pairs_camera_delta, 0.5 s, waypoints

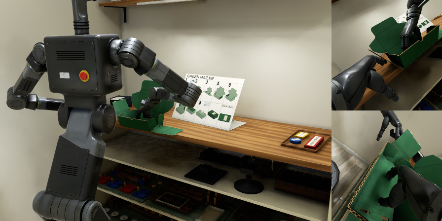R -120 78 1836, 8 94 34, -79 -15 60, 64, tips 13 7 124, 23 85 125, 7 85 126, -10 41 65, -22 39 58. L -326 55 1889, 54 74 39, -67 66 -33, 96, tips 15 12 123, 23 -105 125, 6 -107 125, -10 -40 66, -22 -39 59. Base. Camera 1367, -3 -97 -25

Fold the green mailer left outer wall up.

R: position x=+3 y=+15 z=-1 rotation rx=-0.9 ry=+0.3 rz=-0.8 grip=-3 thumb thumb_x=+1 thumb_y=+2 thumb_z=+0 index index_x=+1 index_y=-1 index_z=+0 middle middle_x=+0 middle_y=-1 middle_z=+0 ring ring_x=+0 ring_y=+0 ring_z=+0 little little_x=+0 little_y=+0 little_z=+0 | L: position x=+7 y=-13 z=+3 rotation rx=+0.7 ry=+4.2 rz=+1.7 thumb thumb_x=+0 thumb_y=-7 thumb_z=+1 index index_x=+1 index_y=+4 index_z=+0 middle middle_x=+0 middle_y=+6 middle_z=+0 ring ring_x=+0 ring_y=+0 ring_z=+0 little little_x=+1 little_y=+0 little_z=+0 | base forward=+0 left=+0 turn_left=+0.0
